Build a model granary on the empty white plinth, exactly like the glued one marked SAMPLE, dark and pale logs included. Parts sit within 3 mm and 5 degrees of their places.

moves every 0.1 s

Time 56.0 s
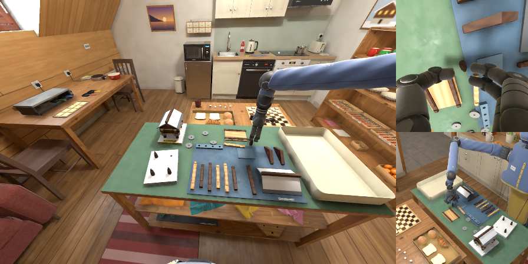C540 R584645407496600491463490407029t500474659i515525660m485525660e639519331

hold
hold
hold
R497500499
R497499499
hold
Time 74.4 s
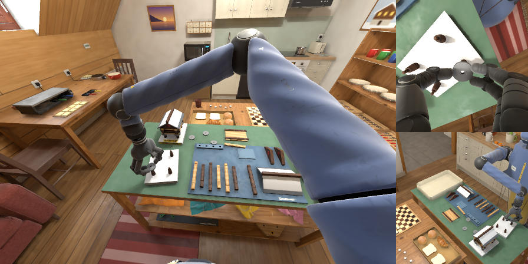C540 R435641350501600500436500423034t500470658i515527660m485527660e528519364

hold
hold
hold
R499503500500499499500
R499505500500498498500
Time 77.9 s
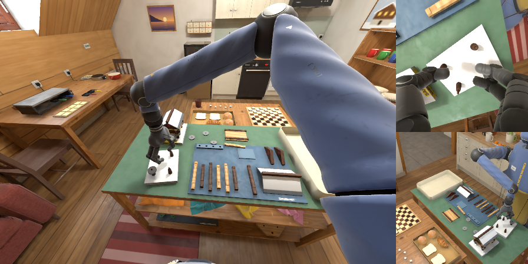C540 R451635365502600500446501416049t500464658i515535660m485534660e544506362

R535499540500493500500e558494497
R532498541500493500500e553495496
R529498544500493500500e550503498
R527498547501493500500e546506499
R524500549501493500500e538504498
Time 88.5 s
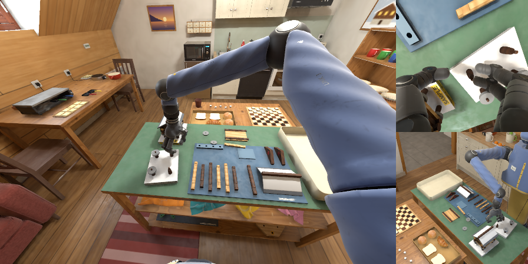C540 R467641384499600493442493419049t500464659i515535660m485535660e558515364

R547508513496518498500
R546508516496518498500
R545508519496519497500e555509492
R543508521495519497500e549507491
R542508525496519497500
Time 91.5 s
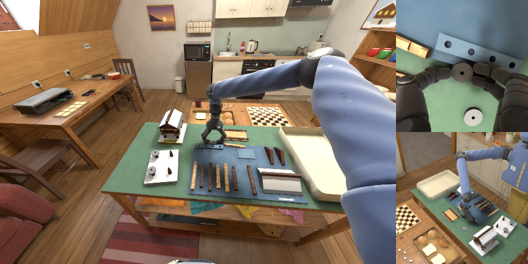C540 R521661411497597475401493485040t500468659i515531660m485530660e588530362

Rt500505500i500495500m500495500
Rt500501500i500495500m500495500
R499501499t500500499i500499499m500499499
Rt500503498i500496498m500497498
Rt500507497i500495498m500495498
Rt500508497i500494498m500495498
Ri500493498m500494498
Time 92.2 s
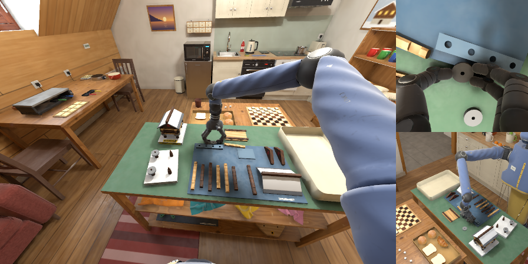C540 R521661411497597475401494485035t500471658i515529660m485527660e588530362

hold
Rt500507497
Rt500506498i500494499
Ri500495499m500496499
Rm500495499
Rt500507497i500494498m500494498
Rt500508497i500493498
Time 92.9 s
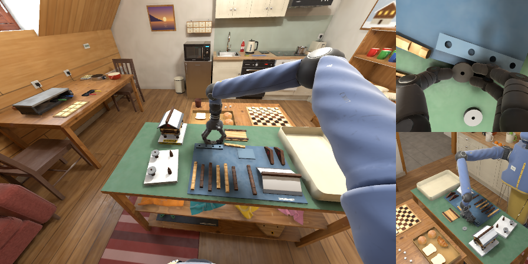C540 R521661411498597475401494484034t500471658i515529660m485526660e588530362

R499500499
R499495499
R499488499
R499482499t500506497i500495498m500495498
R499481499t500505498m500496499
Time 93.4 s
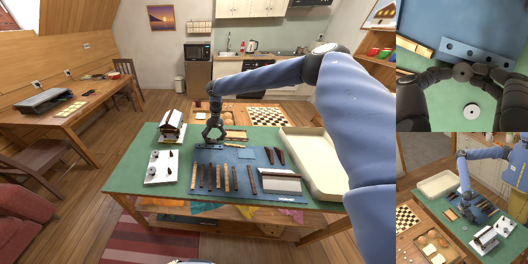C540 R521655411497597476401494484034t500471659i515528660m485526660e589527361

R499487500
hold
Ri500496499
hold
R497500498
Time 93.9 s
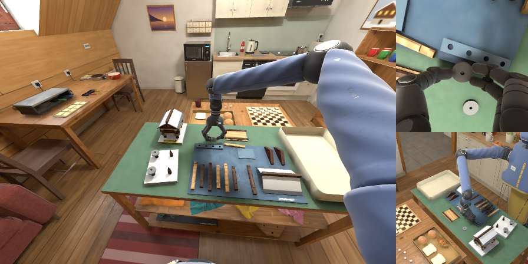C540 R521653411498597476401494484034t500471659i515529660m485526660e589525361

R489498490501498501500e517497494
R480495481503494501500
R471492473504491501500
R464490468504490502500
R461489465505489502500
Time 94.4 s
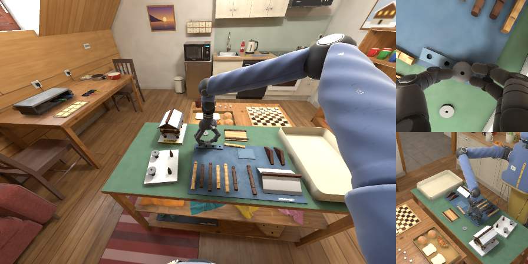C540 R510650400498598480404493473034t500471659i515529660m485526660e588521360

R461489465505488502500
R459489463504488502500e503490496
R459490463504488501500t500506497i500494498m500496498e501488496
R460489464504488501500m500496498e499490497
R459489463504488501500e498491498
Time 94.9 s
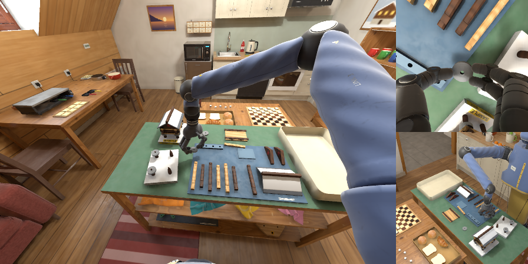C540 R489644381500599490413494451033t500471659i515528660m485525660e578515361

R459490463504488501500i500495499m500496499e495490498
R460491463504487501500e493490498
R460492462504487500500e489489498
R461494464504488500500t500507497e488492499
R463498466504489500500e488494499
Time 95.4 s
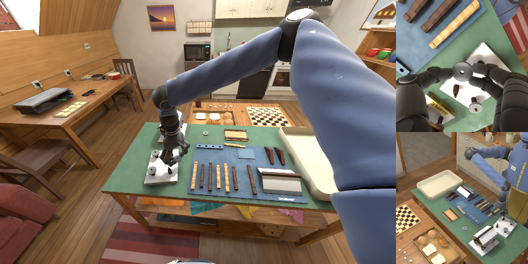C540 R466639359501600499428500430033t500471659i515528660m485525660e559509362

R468502472503491500500e491496499
R476508479502494500500t500506497
R485511487
R493509494
hold
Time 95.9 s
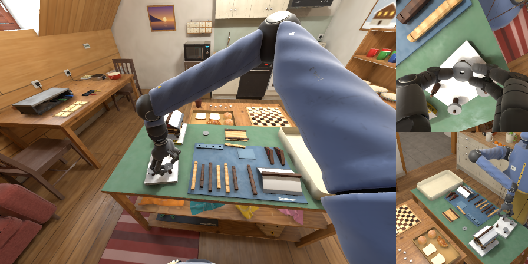C540 R457642351501600502433502426033t500471659i515528660m485525660e546510363

R499501499
R499500499500499500500
hold
hold
R498502500505500496500
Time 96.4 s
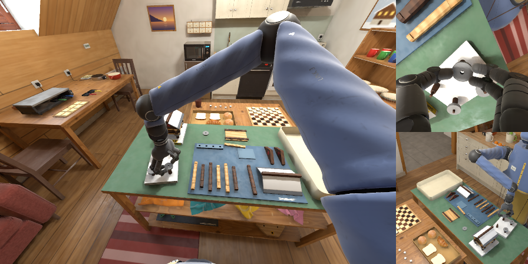C540 R457642351501600502434502425033t500471659i515528660m485525660e546510363

R498503499509499493500
R496504498507499494500t500507497
R498504499m500497499
R500506500
R500509500t500506497
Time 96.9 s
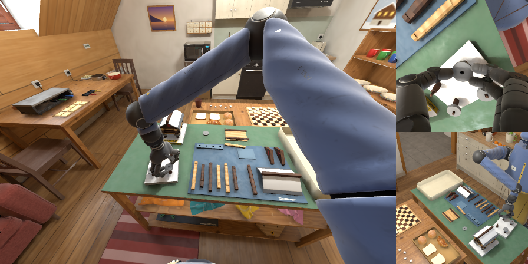C540 R457645351508599510435513425033t500471659i515528660m485525660e536508362

R499510500
R498509500
R498506499
hold
hold
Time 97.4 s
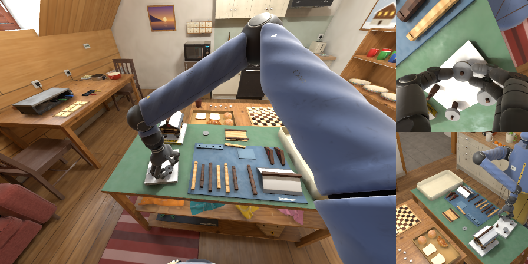C540 R457648351508599510435513425033t500471659i515528660m485525660e535511363

R500501500
hold
R499501500
hold
Rt500503498i500498499m500498499
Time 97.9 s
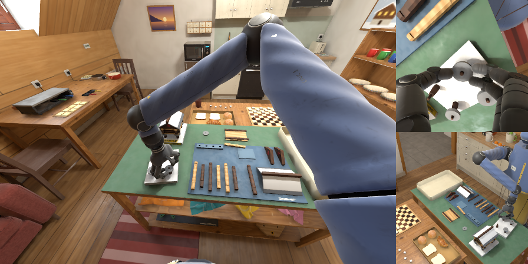C540 R457648351508599510435513425033t500471659i515528660m485525660e535511363

Rt500501500i500499500m500499500
Rt500498500i500502500m500502500
Rt500497500i500503500m500503500
Rt500496500i500504500m500505500
Rt500494500i500507502m500508500
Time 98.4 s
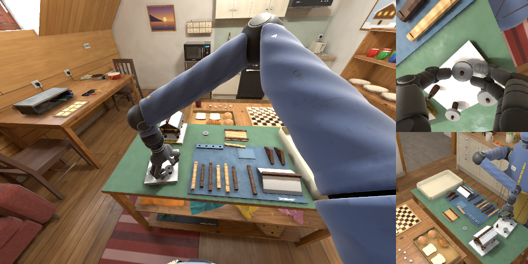C540 R457648351508599510435513425040t500467659i515531660m485529660e535511363

Ri500504500
hold
hold
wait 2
R499500500
R499494500
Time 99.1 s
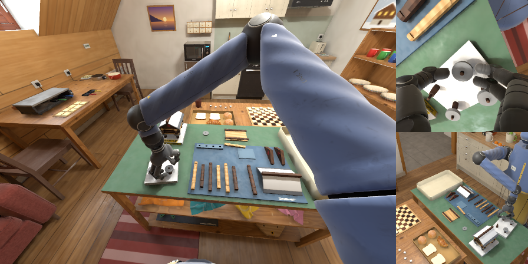C540 R457647351508599510435513425049t500463659i515534660m485535660e535511363

R499484500
R503479507e535480496
R511480519499499500500e546481496
R519487532e556489498
R524498541498500501500e561499500
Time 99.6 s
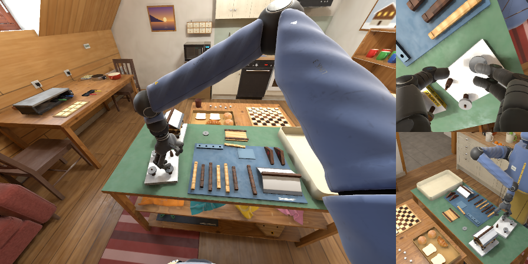C540 R461639359507599510436512424049t500463659i515534660m485535660e544504361

R527506545e560505501
R527509546499500501500e557507500
R527509545499500501500e555507499
R526508544499500501500e552507498
R527508544499500501500e549509498
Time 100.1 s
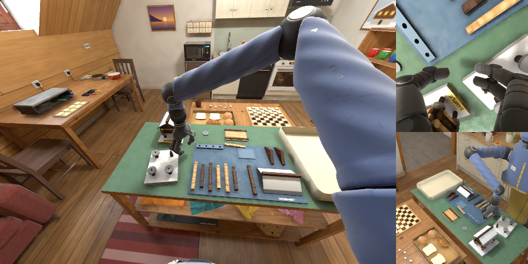C540 R477642386505600505435507424049t500463659i515534660m485535660e560508362

R527509545e546508497
R527509545500500501500e542509497
R527509545499500501500e539509497
R527509546499500501500e536510497
R527509545500500501500e533510497
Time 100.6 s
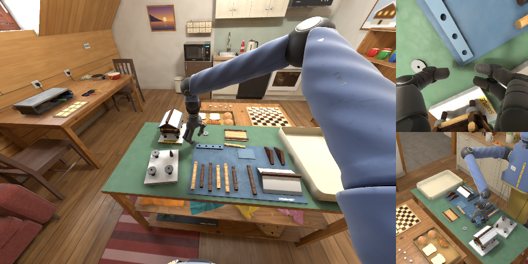C540 R492647411502600502435503424049t500463659i515534660m485535660e569512362

R527509545500500501500e530512498
R527508545500500501500e526512499
R525508542500500501500e522512499
R522509537500500501500e519513500
R517510529
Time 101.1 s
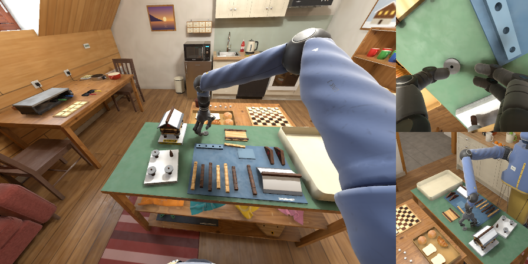C540 R506652433500600500436500424049t500463659i515534660m485535660e572518363

R512511520500500500500
R506510511
R502505504501500500500
R499501500
hold
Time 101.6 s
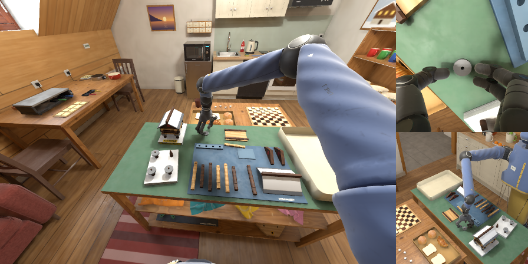C540 R509655437500600500436500423049t500463659i515534660m485535660e571522364

hold
hold
R499509500500499500500
R499517500500498500500
R499519500
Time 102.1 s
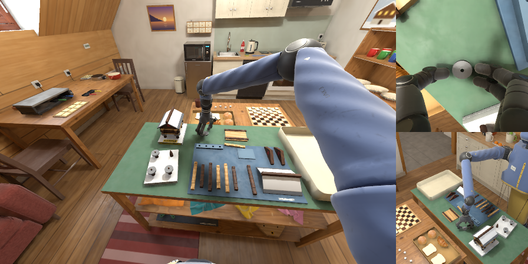C540 R509659437500600500437500422049t500463659i515534660m485535660e571524365

R499514500
R499508499
hold
hold
Rt500505499i500495500m500495500
hold
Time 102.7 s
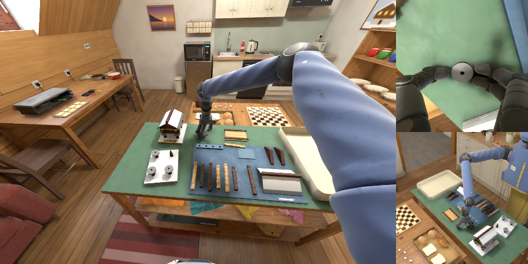C540 R509662438500600501437500422048t500464659i515534660m485534660e571527366

Rt500504500
Rt500506500i500495500m500496500
Rm500496501
R499501500t500499500i500499500m500496500
Rt500500499i500499500m500499500
Rt500504498i500497499m500497499
Rt500508497i500495498m500496498
Ri500494498m500495498
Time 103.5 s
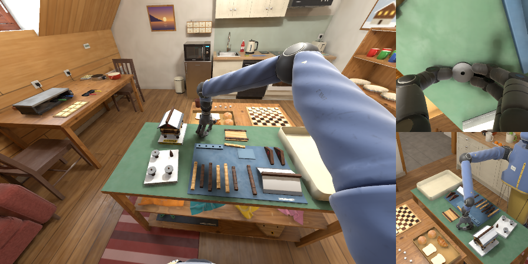C540 R509662438500600501437500422035t500470658i515528659m485528659e571527366

R499498499t500508497i500493498m500494498
R499491499t500507498
R499484500
R499480500e517487494
R499484499
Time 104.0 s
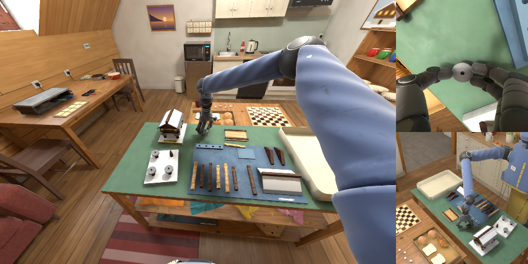C540 R509655438500600501437500422035t500470659i515527660m485528659e571523364

hold
Rt500508497i500493498m500493498
R499501500
hold
hold
hold
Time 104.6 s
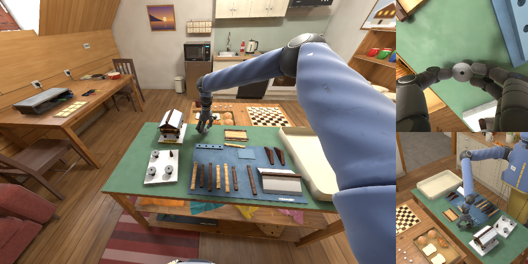C540 R509654438500600501437500422034t500470659i515527660m485527660e571521364

R499499499
hold
hold
hold
R490497490
R480493480501500499500
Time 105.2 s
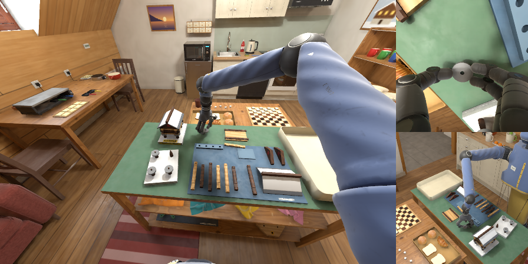C540 R508654437500600501437500422034t500470659i515527660m485527660e571521364

R470489470
R465488465501499499500
R463487462e507487495
R461487461500500499500e503488496
R461487461500500498500e502491497
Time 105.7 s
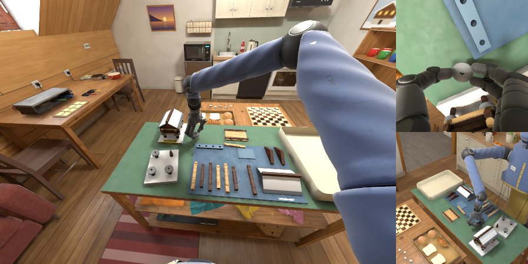C540 R490647418501600503437503422034t500470659i515527660m485527660e566514363

R461487461501499499500e503491497
R462487461501499499500e502489496
R461487461e499490497
R461490461500500499500
R461491461500500499500
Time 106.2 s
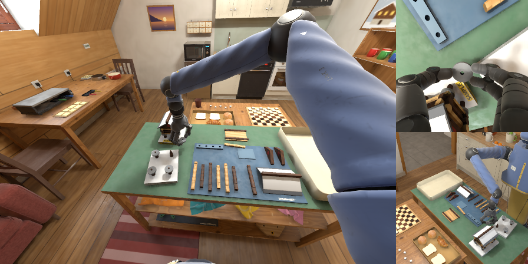C540 R469640397503600505438506422034t500470659i515527660m485527660e553509362

R464495463500499499500
R468499468500499499500
R477506477500500499500e503501500
R484511484e508503501
R492509492
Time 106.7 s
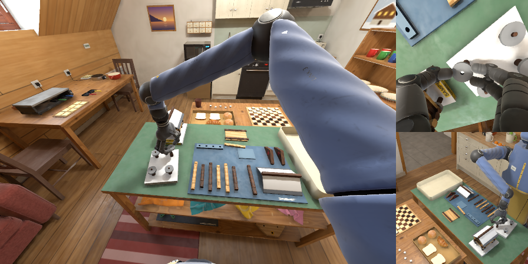C540 R455641382505600506439508421034t500470659i515527660m485527660e541509363

hold
hold
hold
hold
hold
hold
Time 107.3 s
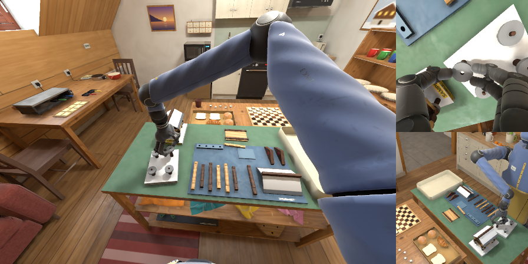C540 R455642381505600506439507421034t500470659i515527660m485527660e540510363

R499502500
hold
R499501500
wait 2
R498502500501499499500
R498504500502498499500
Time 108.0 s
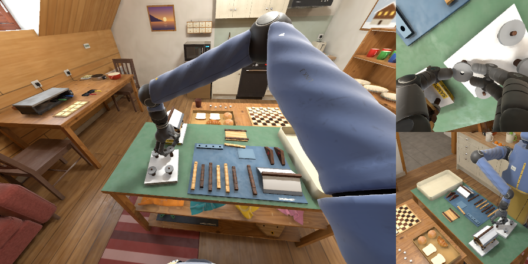C540 R454642381505600506439508421034t500470659i515527660m485527660e540510363

R499506499
R499506499
R499507500t500509496m500494498
R499508500
R499509500
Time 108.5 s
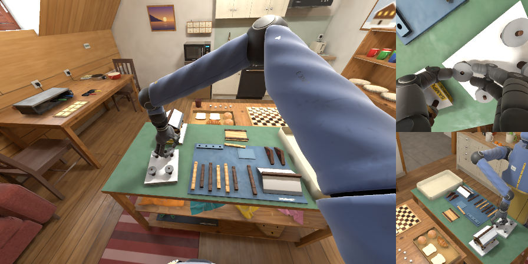C540 R454646381505600507440509420034t500470659i515527660m485527660e539512363

R499509500
hold
R499502499
hold
hold
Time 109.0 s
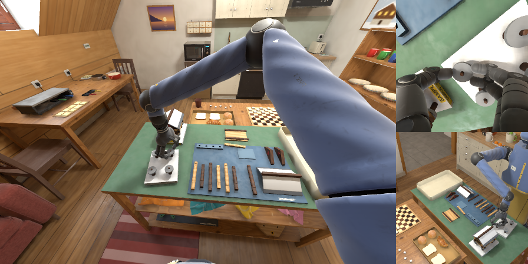C540 R454648381505600507440509420034t500470659i515527660m485527660e539513364

Rt500507497i500495498m500496499
Rt500502499i500498499m500498500
Rt500499500i500501500m500501500
Rt500498500i500502500m500502500
Rt500496500i500504500m500504500
Rt500495500i500505500m500505500
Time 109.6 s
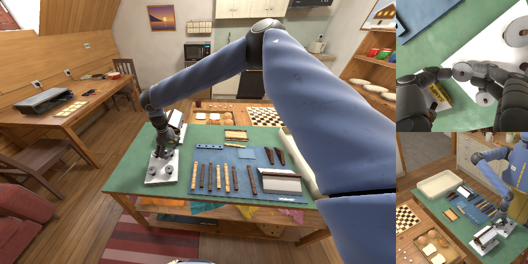C540 R454648381505600507440509420038t500468659i515529660m485529660e539513364

Rt500495500i500506500m500505500
Rm500504500
R499501500
hold
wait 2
R500498500
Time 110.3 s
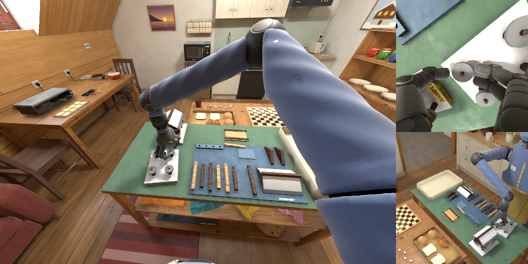C540 R454648381505600507440509420049t500464659i515534660m485535660e539514364

R501489500
R506480503500502500500
R520479510500506501500e547484496
R534484516500510501500e560487496
R545490520500512501500e569494496
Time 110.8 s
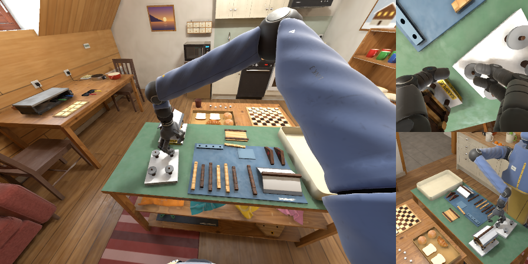C540 R463639385505600507434509426049t500464659i515534660m485535660e549508362

R548495522499513502500e572500495
R550499524499514502500e573502493
R550501523500514501500
R549502522500514501500
R549502522500514501500
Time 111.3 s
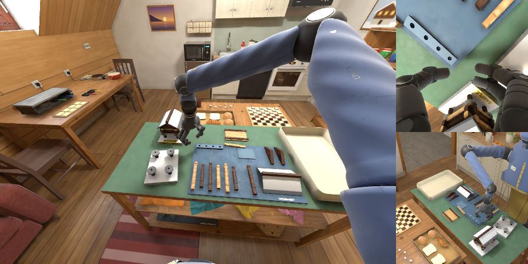C540 R490638398503600505417505445049t500464659i515534660m485535660e574509360

R549503523500514501500e562507486
R550503523499514501500e560506484
R549503522499514501500e557508484
R550503523500514501500e556510483
R549503523500514501500e553512483
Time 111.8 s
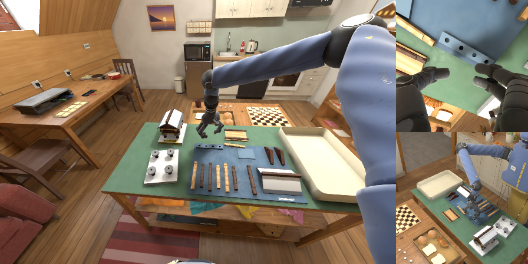C540 R517639410501600503405502469049t500464659i515534660m485535660e595512355

R550503523500514501500e551512482
R549503523500514500500e546512483
R549504522499514500500e543513483
R549506522499514501500e540515484
R548508522500513501500e538515484
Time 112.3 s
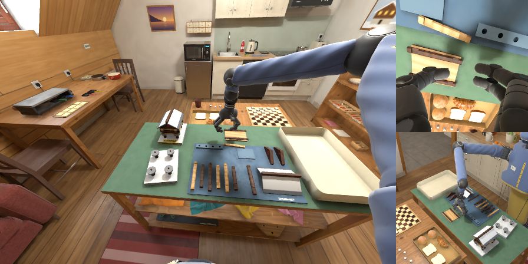C540 R545642423499600501400499495049t500464659i515534660m485535660e611517350

R543510520500512500500e531515487
R537511517500511500500
R526514512500507500500
R516516507500503500500
R506510503
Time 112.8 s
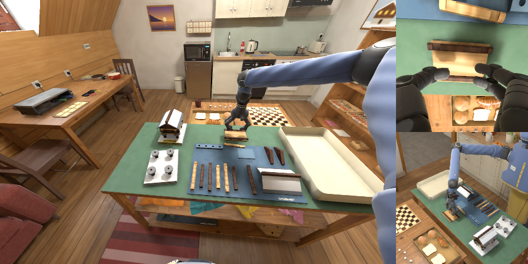C540 R562649431498600500401498511049t500464659i515534660m485535660e617523348

R501503500
hold
hold
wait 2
Rt500498503i500502503m500502503
Rt500487512i500514512m500514512
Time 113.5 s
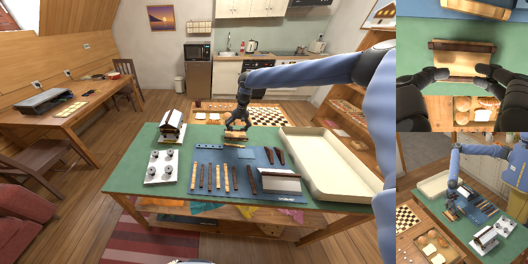C540 R563649431498600501401498511049t500464659i515535660m485535660e617523348

Rt500467519i500534518m500534518
Rt500459516i500542515m500542515
Rt500464506i500535506m500535506
Rt500479500
Rt500487497i500512498m500511498
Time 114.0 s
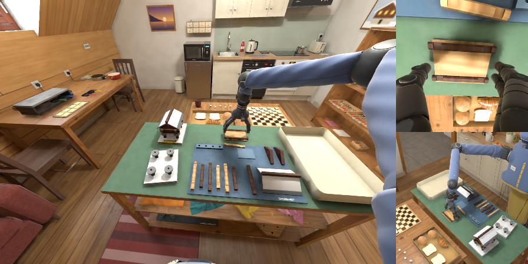C540 R563649431498600501401498511147t500415679i515584679m485584679e617523348

Rm500506499
hold
R498505499500501500500i500501500
R498515499
R498522499
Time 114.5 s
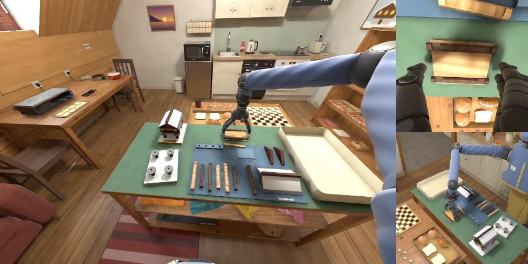C540 R563652432498600501401498512153t500408676i515591678m485590678e617525348

R499521499
R499514499e511511496
hold
hold
R499503499t500501501
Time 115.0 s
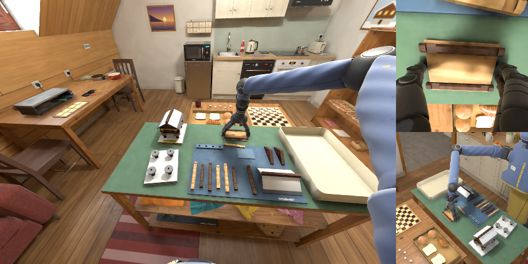C540 R563658432499600501401499512153t500407676i515591678m485590678e616527350

hold
Rt500510501i500491500m500491500
Rt500508502i500496501m500496501
Rt500515505i500490504m500490504
Rt500525506i500483504m500483504
Rt500527506i500480504m500480504
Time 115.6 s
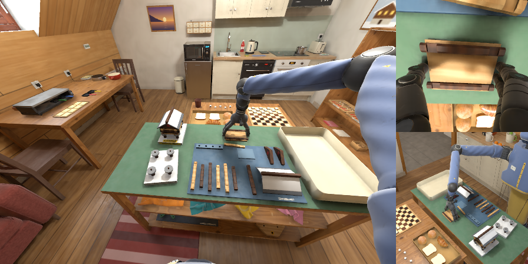C540 R563658432499600501401499512147t500414678i515583680m485583680e616527350

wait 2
Rt500525504
Ri500484503m500484503
hold
Rt500525504i500483503m500482503
hold
R498499499
R498491499
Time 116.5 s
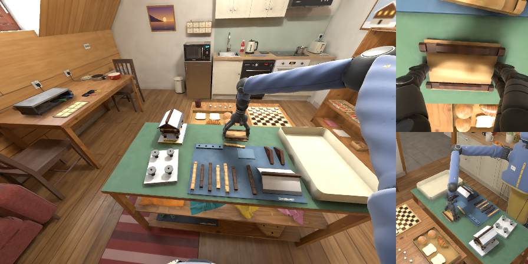C540 R563658432499600501401499512144t500415677i515581679m485581679e616527350

R498482499
R499476498
R499480499
R498490500
hold
